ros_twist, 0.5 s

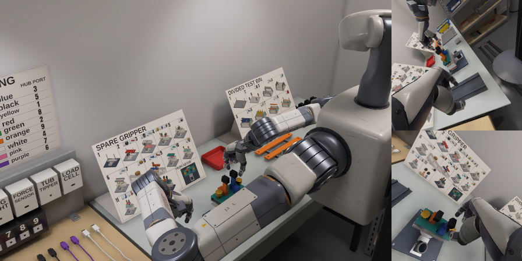R 481 -19 183, 0 0 -100, 100 0 0, 25, tips 15 19 124, 15 74 126, 6 44 74, -10 40 65, -21 39 59. L 416 297 169, 0 0 -100, -9 100 0, 25, tips 15 -19 124, 15 -74 125, 6 -44 74, -10 -40 66, -21 -39 60. Base. Camera -325 947 1059, 63 -60 -50, -69 -72 0

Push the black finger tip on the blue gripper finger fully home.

right_twist: {linear: {x: -0.031, y: -0.128, z: 0.025}, angular: {x: 0.00, y: 0.00, z: 0.73}}
right_gripper: {position: 0.025}
right_thumb: {thumb_x: 0.000, thumb_y: 0.000, thumb_z: 0.000}
right_index: {index_x: 0.000, index_y: 0.000, index_z: 0.000}
right_middle: {middle_x: 0.000, middle_y: 0.000, middle_z: 0.000}
right_ring: {ring_x: 0.000, ring_y: 0.000, ring_z: 0.000}
right_little: {little_x: 0.000, little_y: 0.000, little_z: 0.000}
left_twist: {linear: {x: 0.000, y: 0.000, z: 0.000}, angular: {x: 0.00, y: 0.00, z: 0.00}}
left_gripper: {position: 0.025}
left_thumb: {thumb_x: 0.000, thumb_y: 0.000, thumb_z: 0.000}
left_index: {index_x: 0.000, index_y: 0.000, index_z: 0.000}
left_middle: {middle_x: 0.000, middle_y: 0.000, middle_z: 0.000}
left_ring: {ring_x: 0.000, ring_y: 0.000, ring_z: 0.000}
left_little: {little_x: 0.000, little_y: 0.000, little_z: 0.000}
cmd_vel: {linear: {x: 0.000, y: 0.000}, angular: {z: 0.000}}
